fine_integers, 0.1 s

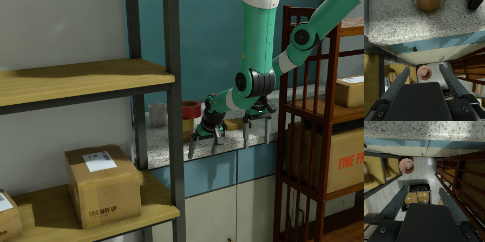R 335 -31 37, 0 0 -100, 0 -100 0, 80. L 330 200 39, 48 0 -88, 0 -100 0, 80. Base. Camera -891 788 604, 88 -37 -31, -40 -92 -3
33494,-3130,3682,-31411,0,-26,8000,32971,19951,3927,-30422,-16,-7813,8000,0,0,0

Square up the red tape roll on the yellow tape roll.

33471,-3118,3696,-31416,-1,0,8000,32958,19971,3919,-30433,-12,-7787,8000,4502,1635,-181
